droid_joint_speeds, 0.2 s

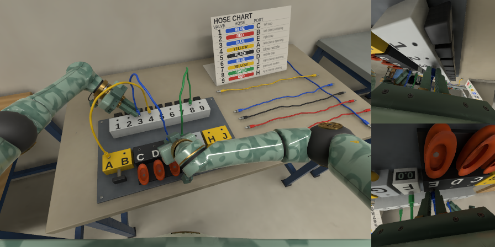R joints 61 17 -100 107 31 -79 100, 423 56 65, 62 37 -69, -51 86 0, 11. L joints 63 26 -60 38 139 -101 -71, 549 192 79, -15 -71 -69, 98 -21 1, 11. Torso joints 415. Base. Head 0 53. Camera 113 -1 584, 60 0 -80, 0 -100 0

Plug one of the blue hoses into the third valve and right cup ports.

[-0.02, -0.01, -0.01, -0.03, -0.03, 0.03, -0.01, 1.00, 0.00, -0.04, 0.01, -0.09, -0.01, -0.01, -0.05, 1.00, -0.001, 0.000, 0.000, 0.00, 0.00, 0.00]
